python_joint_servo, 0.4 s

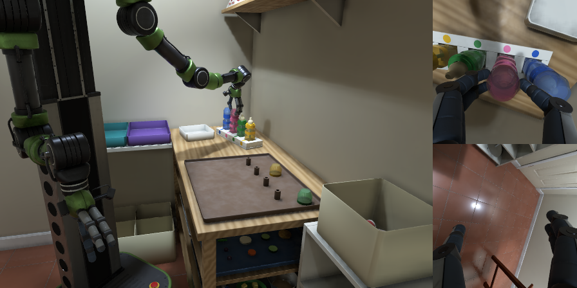R joints 14 -11 117 0 -103 0, 471 -319 907, 66 -17 -73, 71 -18 68, 126, tips 0 -75 146, 12 74 147, -12 74 147. L joints 78 45 51 -38 -86 -104, 157 871 966, 1 -1 -100, -90 43 -1, 44, tips 0 30 145, 12 -31 147, -12 -31 147. Torso joints 696. Base. Camera 994 -642 1350, -51 80 -32, 84 54 0
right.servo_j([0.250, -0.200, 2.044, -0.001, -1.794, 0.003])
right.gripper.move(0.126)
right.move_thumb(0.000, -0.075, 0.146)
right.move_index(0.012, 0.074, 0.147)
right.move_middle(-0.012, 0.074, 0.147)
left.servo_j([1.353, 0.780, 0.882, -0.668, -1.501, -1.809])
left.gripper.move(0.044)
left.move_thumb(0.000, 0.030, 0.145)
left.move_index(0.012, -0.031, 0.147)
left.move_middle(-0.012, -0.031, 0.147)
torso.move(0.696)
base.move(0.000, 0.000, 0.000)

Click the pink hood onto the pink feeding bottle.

left.servo_j([1.351, 0.782, 0.866, -0.669, -1.490, -1.799])
left.gripper.move(0.029)
left.move_thumb(0.000, 0.015, 0.141)
left.move_index(0.012, -0.018, 0.144)
left.move_middle(-0.012, -0.017, 0.144)
